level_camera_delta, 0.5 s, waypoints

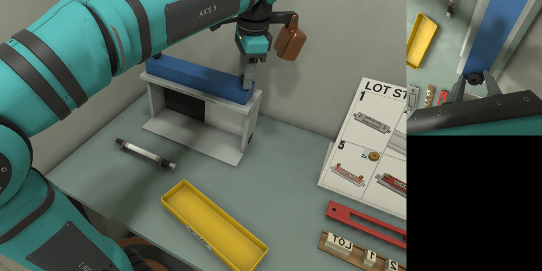R 111 377 598, 0 100 0, -12 0 99, 42. Camera 627, 1 69 72, 100 -2 0

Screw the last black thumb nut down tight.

R500499500500381500500
